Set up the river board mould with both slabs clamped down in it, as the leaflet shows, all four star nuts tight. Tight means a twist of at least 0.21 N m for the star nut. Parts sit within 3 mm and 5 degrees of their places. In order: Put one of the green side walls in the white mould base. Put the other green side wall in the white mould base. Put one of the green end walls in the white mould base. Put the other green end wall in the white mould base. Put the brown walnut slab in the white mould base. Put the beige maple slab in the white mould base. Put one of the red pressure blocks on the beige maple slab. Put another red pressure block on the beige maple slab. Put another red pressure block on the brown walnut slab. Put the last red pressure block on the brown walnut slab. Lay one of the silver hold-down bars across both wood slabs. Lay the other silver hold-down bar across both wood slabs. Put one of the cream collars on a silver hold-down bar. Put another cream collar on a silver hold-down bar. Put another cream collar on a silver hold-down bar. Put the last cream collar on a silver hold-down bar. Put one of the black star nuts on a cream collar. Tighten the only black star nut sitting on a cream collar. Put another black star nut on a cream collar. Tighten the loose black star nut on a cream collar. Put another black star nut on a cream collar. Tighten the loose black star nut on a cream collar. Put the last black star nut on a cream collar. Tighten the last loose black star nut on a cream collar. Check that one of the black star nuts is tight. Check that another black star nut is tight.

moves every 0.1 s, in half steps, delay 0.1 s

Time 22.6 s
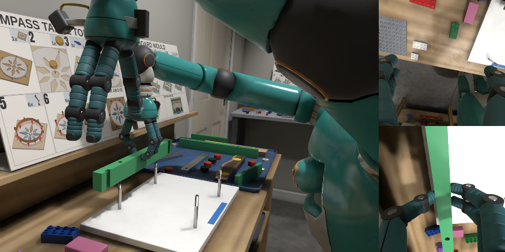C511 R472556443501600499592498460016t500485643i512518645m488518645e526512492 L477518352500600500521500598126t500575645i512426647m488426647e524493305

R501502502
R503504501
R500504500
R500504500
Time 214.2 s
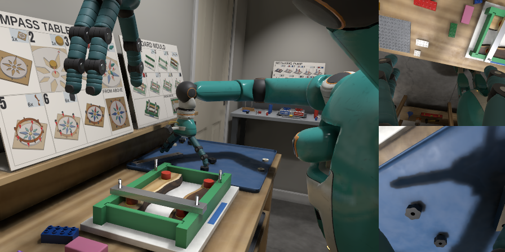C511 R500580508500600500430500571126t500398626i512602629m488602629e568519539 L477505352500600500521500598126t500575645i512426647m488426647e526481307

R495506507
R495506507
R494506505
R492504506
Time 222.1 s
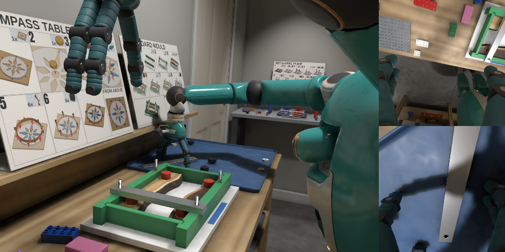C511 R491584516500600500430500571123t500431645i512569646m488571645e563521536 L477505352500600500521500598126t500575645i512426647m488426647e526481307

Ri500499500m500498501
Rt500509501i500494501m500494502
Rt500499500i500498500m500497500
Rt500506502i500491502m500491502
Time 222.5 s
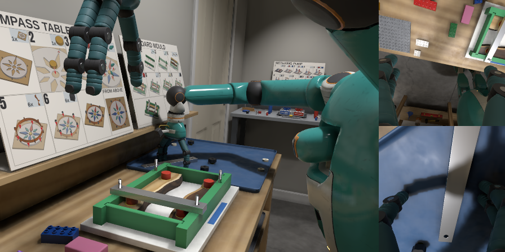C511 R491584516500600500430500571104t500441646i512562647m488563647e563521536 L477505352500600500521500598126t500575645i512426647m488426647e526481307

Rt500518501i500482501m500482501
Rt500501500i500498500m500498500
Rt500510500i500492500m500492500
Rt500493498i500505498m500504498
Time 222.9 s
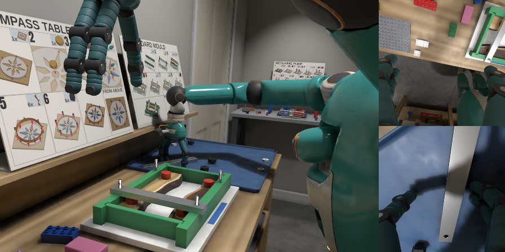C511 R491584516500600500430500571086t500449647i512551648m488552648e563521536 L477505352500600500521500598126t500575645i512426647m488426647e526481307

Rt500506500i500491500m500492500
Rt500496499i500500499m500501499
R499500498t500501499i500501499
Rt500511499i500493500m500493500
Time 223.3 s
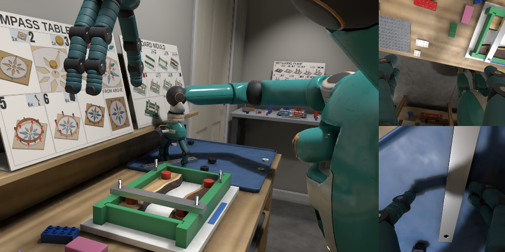C511 R491584516500600500430500571083t500449646i512548647m488549647e563521536 L477505352500600500521500598126t500575645i512426647m488426647e526481307

Rt500502499i500499499m500498499
Rt500510500i500491500m500492500
Rt500496500i500502500m500502500
Rt500499500i500496500m500496500
Rt500499500m500496500
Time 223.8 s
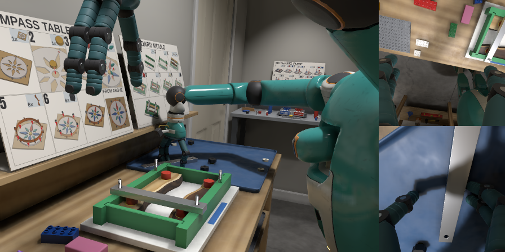C511 R491584516500600500430500571073t500455646i512545647m488546647e563521536 L477505352500600500521500598126t500575645i512426647m488426647e526481307

Rt500503500
Rt500502500i500498500m500498500
Rt500514498i500489499m500490499
Rt500523496i500481498m500482498
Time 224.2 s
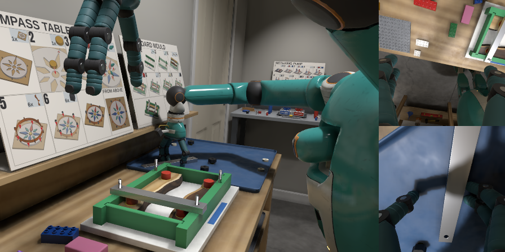C511 R491584516500600500430500571069t500456646i512542647m488542647e563521536 L477505352500600500521500598126t500575645i512426647m488426647e526481307

Ri500483498m500484498
R500500500t500518496i500483497m500486497
Rt500489502i500506501m500507501
Ri500510502
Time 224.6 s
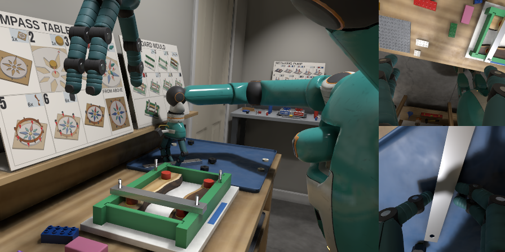C511 R491584516500600500430500571029t500479642i512526645m488524644e563521536 L477505352500600500521500598126t500575645i512426647m488426647e526481307

Rt500483503i500513502
Rt500493502i500505501
Rt500504501i500495500m500497501
Rt500509499i500492499m500493499
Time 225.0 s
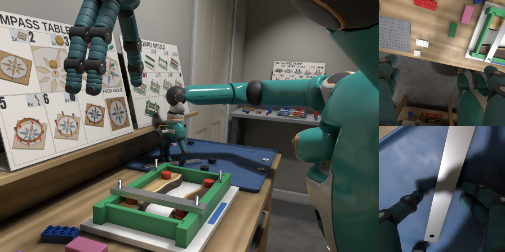C511 R491584516500600500430500571057t500462646i512537647m488535646e563521535 L477505352500600500521500598126t500575645i512426647m488426647e526481307

R500502500t500503500i500497500m500497500
Rt500507499i500495499m500495499
Rt500516496i500487498m500488498
Rt500502500i500498500m500499500
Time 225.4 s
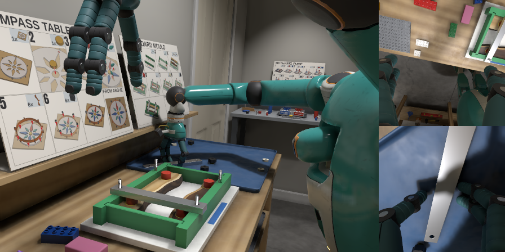C511 R491585516500600500430500571043t500470645i512531646m488529646e563521535 L477505352500600500521500598126t500575645i512426647m488426647e526481307

R499498498t500512497i500490498m500490498
R499498498t500493502i500501501m500503501
hold
hold
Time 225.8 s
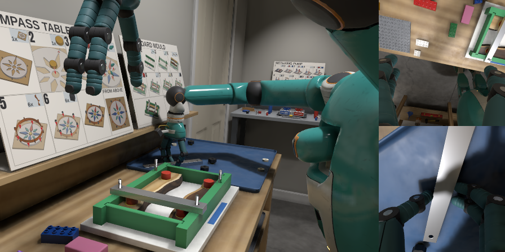C511 R491584516500600500430500571031t500477644i512526646m488523645e563521535 L477505352500600500521500598126t500575645i512426647m488426647e526481307

R500500500t500497501m500503501
hold
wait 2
R502500504t500503499i500497499m500498499
R505500504t500511497i500492498m500492498
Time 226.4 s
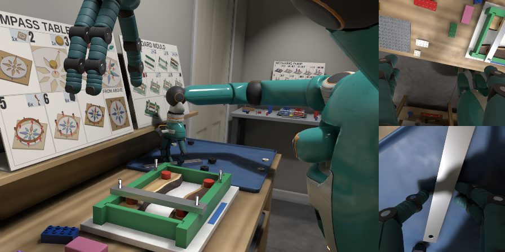C511 R491584516500600500430500571039t500472646i512527647m488527647e563521535 L477505352500600500521500598126t500575645i512426647m488426647e526481307

Rt500505500i500495500m500495500
Rt500503501i500501501
Rt500497501i500501500m500497501
Rm500496500
Rm500495500
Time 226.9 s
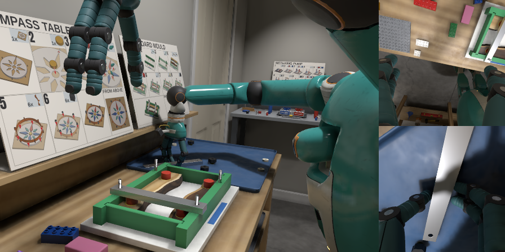C511 R492584517500600500430500571030t500476646i512526647m488521646e564521536 L477505352500600500521500598126t500575645i512426647m488426647e526481307

Rm500495500
Rm500496500
Rt500509498i500494499m500494498
Rt500522492i500484495m500485494
Rt500530486i500477492m500479490
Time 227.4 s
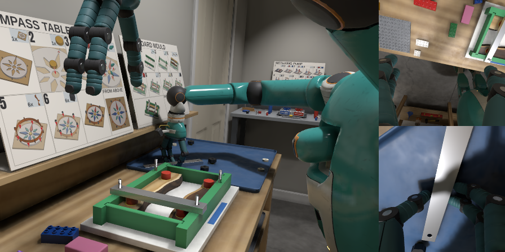C511 R492584517500600500430500571029t500475645i512525646m488517647e564521536 L477505352500600500521500598126t500575645i512426647m488426647e526481307

Rt500523490i500483494m500483492
Rt500524489i500481493m500480491
Rt500528486i500477491m500476489
R500494500t500530485i500476491m500475488
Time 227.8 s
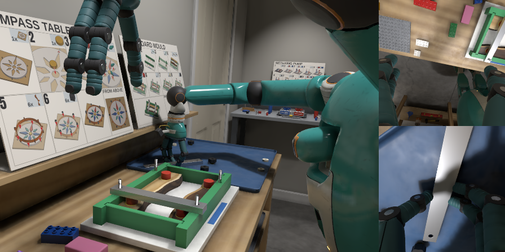C511 R492585517500600500430500571024t500479644i512523646m488516646e564521536 L477505352500600500521500598126t500575645i512426647m488426647e526481307

R502486499t500531484i500474490m500474487
R504472498
R507460496498496501500
R512448494498488501500
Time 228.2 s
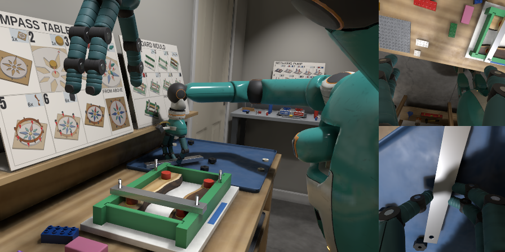C511 R492581517500600500430500571023t500479644i512522646m488516646e564520536 L477505352500600500521500598126t500575645i512426647m488426647e526481307

R520442492501480502500
R528448488500474500500
R530456489500472500500
R530458489500470500500
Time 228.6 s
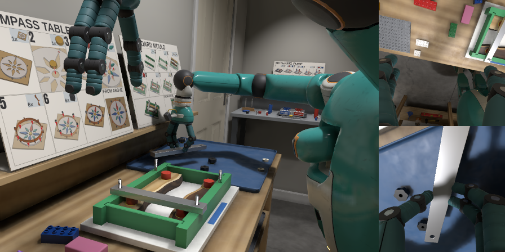C511 R497569514499600500419499559023t500479644i512522646m488516646e568515539 L477505352500600500521500598126t500575645i512426647m488426647e526481307

R529456487500470500500
R526460485499470498500
R520466483499470498500
R517472480500470500500e505482502
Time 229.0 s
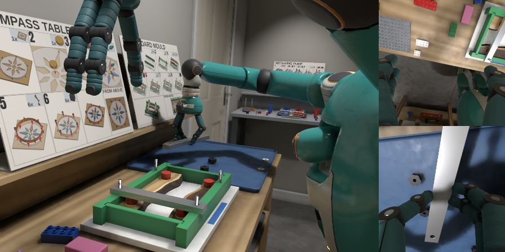C511 R503560511499600500408499538023t500479644i512522646m488516646e572510541 L477505352500600500521500598126t500575645i512426647m488426647e526481307

R513476478500470500500
R510482475499470498500
R505490470500470500500
R502494470500470500500
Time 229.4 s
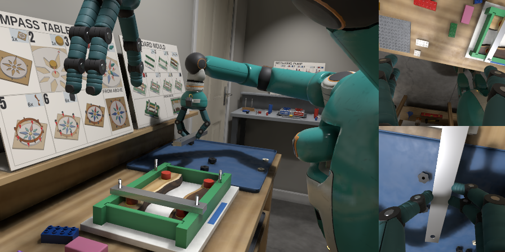C511 R506556506499600499401499516023t500479644i512521646m488516646e572508541 L477505352500600500521500598126t500575645i512426647m488426647e526481307

R500496469500470500500
R499498467500470500500
R497500468500470500500
R496500466500470500500
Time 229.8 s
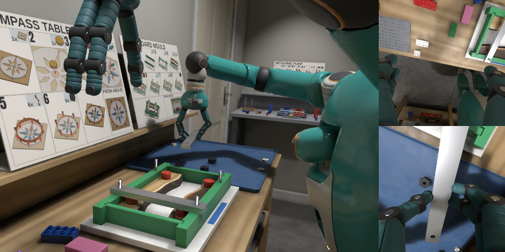C511 R506556499499600500400499492023t500479644i512521646m488516646e569508540 L477505352500600500521500598126t500575645i512426647m488426647e526481307

R499498467500470500500
R501498466500470500500
R498498465500470500500
R496498466500470500500
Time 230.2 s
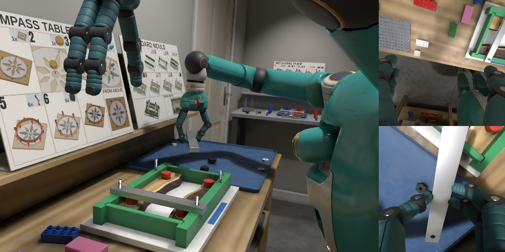C511 R506556492499600500405499469023t500479644i512521646m488516646e565509537 L477505352500600500521500598126t500575645i512426647m488426647e526481307

R497498468500470500500
R497498468500470500500
R496498466500470500500
R496498466500470500500e481496485
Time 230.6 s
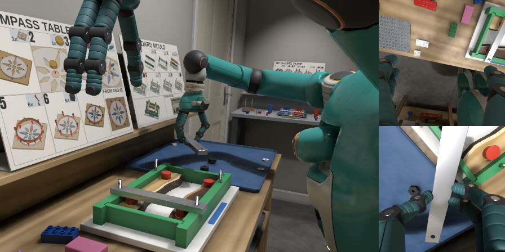C511 R505556484499600500414499448023t500479644i512521646m488516646e560510534 L477505352500600500521500598126t500575645i512426647m488426647e526481307

R497498468500470500500
R499498467500468500500
R500498464500468500500
R500498464500470500500
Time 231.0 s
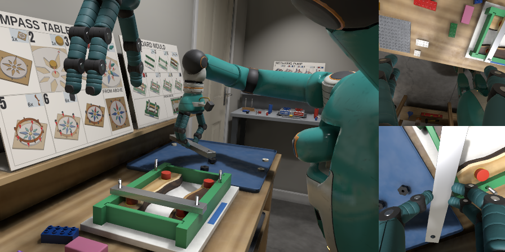C511 R504555477499600500429499429023t500479644i512521646m488516646e556510530 L477505352500600500521500598126t500575645i512426647m488426647e526481307

R499500467500470500500
R499500467500470500500
R499498467500470500500
R498498465500470500500
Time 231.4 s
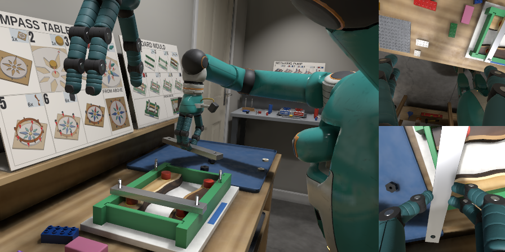C511 R504556469500600500448499415023t500479644i512521646m488516646e552511526 L477505352500600500521500598126t500575645i512426647m488426647e526481307

R496498466500470500500
R496498466500470500500
R496498466500470500500
R498498465500470500500
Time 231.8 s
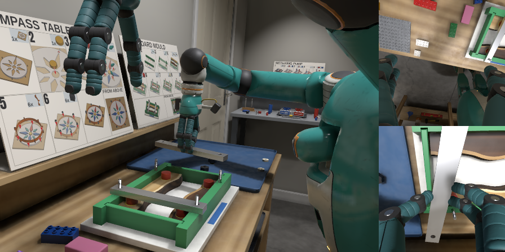C511 R503555462500600500469500405023t500479644i512521646m488516646e547512521 L477505352500600500521500598126t500575645i512426647m488426647e526481307

R499498467501472502500
R498504474501476502500
R498512483498482501500
R500516491
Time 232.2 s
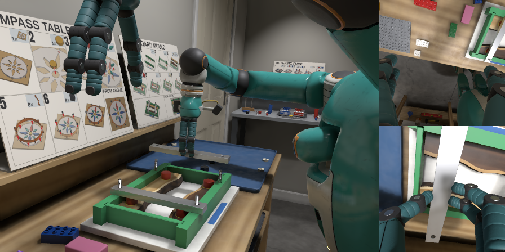C511 R503556455499600500489500401023t500479644i512521646m488516646e544512517 L477505352500600500521500598126t500575645i512426647m488426647e526481307

R502512499500498500500
R501506502
hold
hold
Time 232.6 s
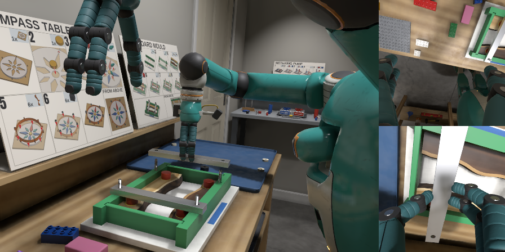C511 R503559455499600500491499400023t500479644i512521646m488516646e543514516 L477505352500600500521500598126t500575645i512426647m488426647e526481307

hold
R500500500500502500500
R500502500500504500500
R499504498499504498500
R499504498499504498500
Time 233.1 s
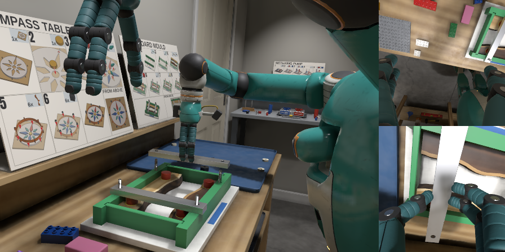C511 R503559455499600499489499401023t500479644i512521646m488516646e543514516 L477505352500600500521500598126t500575645i512426647m488426647e526481307

R500504500500504500500
R500504500500504500500
R500504500500504500500t500530485m500474488
R500502500498504501500
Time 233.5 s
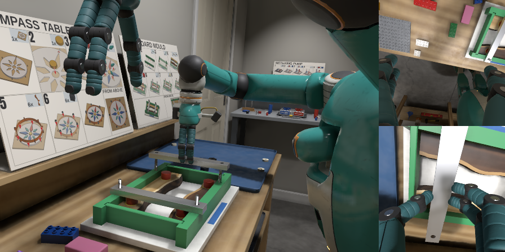C511 R502561455500600499486499401023t500479644i512521646m488516646e543515516 L477505352500600500521500598126t500575645i512426647m488426647e526481307

R500500500
hold
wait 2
R500500500
R497502499
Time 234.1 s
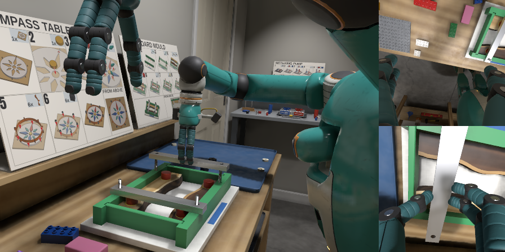C511 R502561455499600498485498401023t500479644i512521646m488516646e544515517 L477505352500600500521500598126t500575645i512426647m488426647e526481307

R497502499
R498504501
R500506500
R500506500
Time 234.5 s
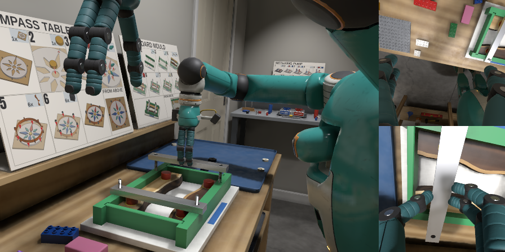C511 R502562455499600498485498401023t500479644i512521646m488516646e544516516 L477505352500600500521500598126t500575645i512426647m488426647e526481307

R500506500
R500508500
R500508500
R500508500
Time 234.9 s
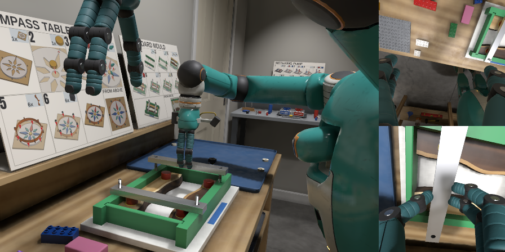C511 R502564455499600498485498401023t500479644i512521646m488516646e544517516 L477505352500600500521500598126t500575645i512426647m488426647e526481307

R500508500
R500506500e500496500
R500506500
R500504500
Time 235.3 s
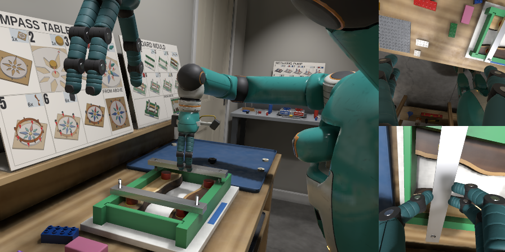C511 R502566455499600499485498401023t500479644i512521646m488516646e544517516 L477505352500600500521500598126t500575645i512426647m488426647e526481307

hold
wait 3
R502500499
R502504499
R502506499
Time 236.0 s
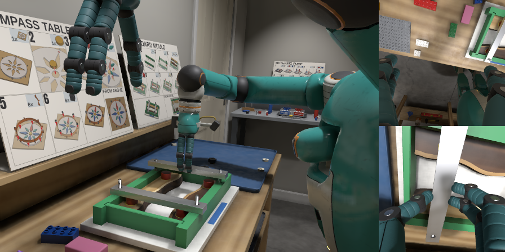C511 R502567455499600498485498401023t500479644i512521646m488516646e544517517 L477505352500600500521500598126t500575645i512426647m488426647e526481307

R499504498
R499504498
R500504500
R502504499
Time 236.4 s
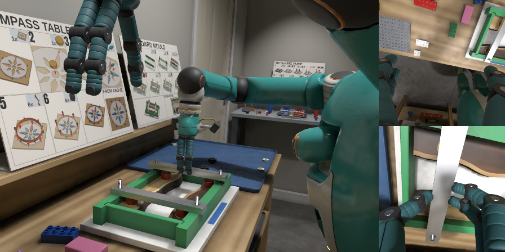C511 R502568454499600498485498401023t500479644i512521646m488516646e544518517 L477505352500600500521500598126t500575645i512426647m488426647e526481307

R500498500
hold
hold
hold
hold
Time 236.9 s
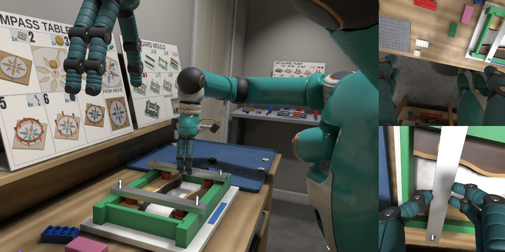C511 R502568454499600498485498401023t500479644i512521646m488516646e544518517 L477505352500600500521500598126t500575645i512426647m488426647e526481307

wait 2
R501500502
hold
R501502502
R501504502
R502504499
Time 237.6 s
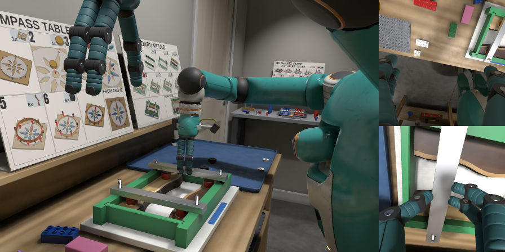C511 R502568455499600498485498401023t500479644i512521646m488516646e544518517 L477505352500600500521500598126t500575645i512426647m488426647e526481307

R502504499
R500504500
R500504500
R500504500
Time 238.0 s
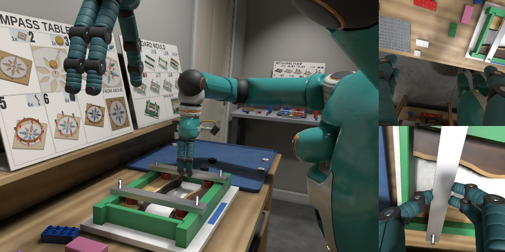C511 R502569455499600498485498401023t500479644i512521646m488516646e544519517 L477505352500600500521500598126t500575645i512426647m488426647e526481307

R500504500
R500504500
R500504500
R500504500
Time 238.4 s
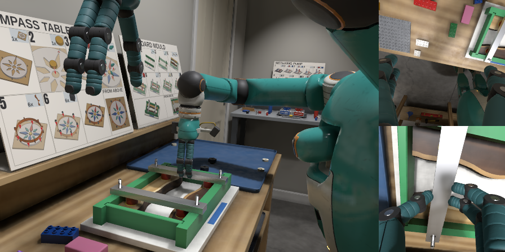C511 R502570455499600498485498401023t500479644i512521646m488516646e544520517 L477505352500600500521500598126t500575645i512426647m488426647e526481307

R500506500
R500498500
hold
hold
hold
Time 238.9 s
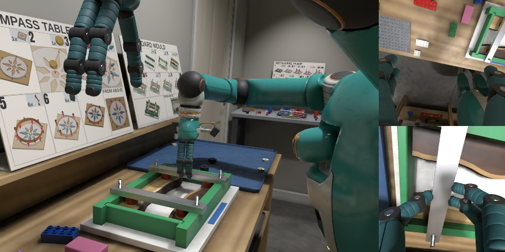C511 R502570455500600498485498401023t500479644i512521646m488516646e544520517 L476505352500600500521500598126t500575645i512426647m488426647e526481307

Rt500530486i500475489
hold
R500500500t500522491i500482493m500481492
Rt500507498i500494498m500494498
Rt500499500i500501500m500501500
Rt500498500i500502500m500502500
Rt500497500i500503500m500503500
Rt500497500i500503500m500503500
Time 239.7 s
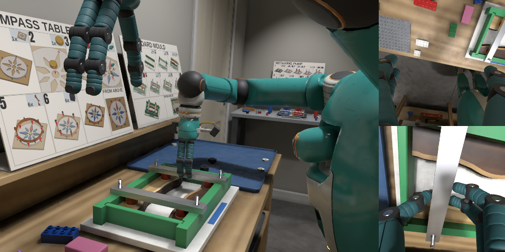C511 R502570455499600498485498401028t500476645i512524646m488518646e544520517 L477505352500600500521500598126t500575645i512426647m488426647e526481307

Ri500503500m500503500
Ri500501500m500506500
Rt500499500m500506500
Rt500499500i500500501m500505500
Rt500499501i500501501
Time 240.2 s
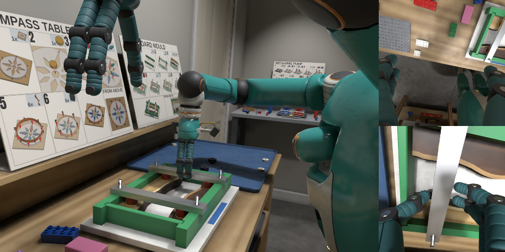C511 R502570455499600498485498401035t500474645i512526646m488524646e544520517 L477505352500600500521500598126t500575645i512426647m488426647e526481307

Rm500502500
hold
Rt500499500
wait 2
R500492500
R500482500502500499500
R500466500
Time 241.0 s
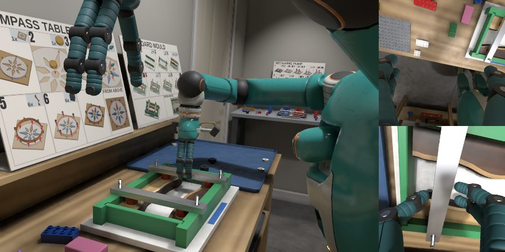C511 R502570455499600498485498401038t500472645i512527647m488527646e544519517 L477505352500600500521500598126t500575645i512426647m488426647e526481307

R504452503502502499500t500499500i500501500m500501500
R516444514
R532450528502504499500t500497500i500503500m500503500
R550472544502506499500t500498500
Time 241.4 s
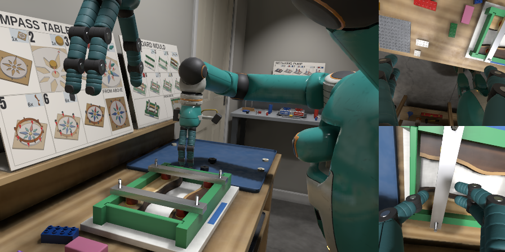C511 R504560456500600500484500401039t500471645i512527647m488528646e544514518 L476505351500600500521500598126t500575645i512426647m488426647e526481307

R560494555500506500500t500496500i500504500m500504500
R564500559499506498500
R567500560499506498500t500496500i500504500m500504500
R567502560500508500500
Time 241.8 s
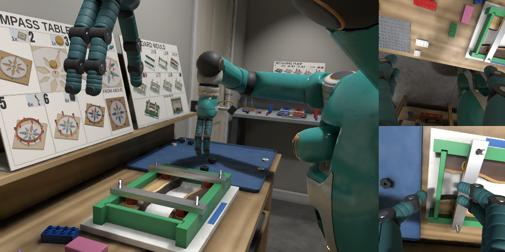C511 R516556467500600500480500402046t500468645i512531647m488531646e555512529 L477505352500600500521500598126t500575645i512426647m488426647e526481307

R568502558502508499500t500496500i500504500m500504500
R567502556501506497500
R567504556499506498500t500496500i500504500m500504500e590472544
R565504557500506500500
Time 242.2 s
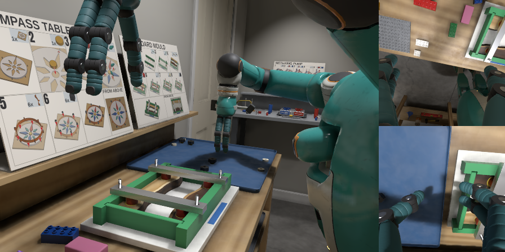C511 R531557480500600500474500403054t500464645i512534647m488535646e572509541 L477505352500600500521500598126t500575645i512426647m488426647e526481307

R566500558500506500500t500496500i500504500m500504500
R564498559499508498500
R564500559501508497500t500496500i500504500m500504500
R565502557502506499500
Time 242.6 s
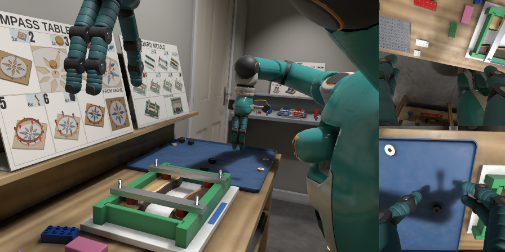C511 R546557493500600500469500405061t500460645i512538647m488538646e596500549 L477505352500600500521500598126t500575645i512426647m488426647e526481307

R564504555500506500500t500497500i500504500m500504500
R561514554499506498500
R556522552499506498500
R540528538t500499500e552432457
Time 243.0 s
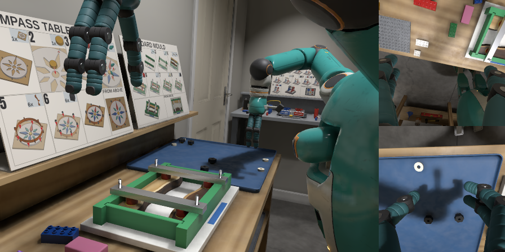C511 R560559506500600500465500406068t500457645i512542647m488542646e622485544 L477505352500600500521500598126t500575645i512426647m488426647e526481307

R526532525e515432459
R518534518e493442465
R515532517e488456472
R515538517e485474483
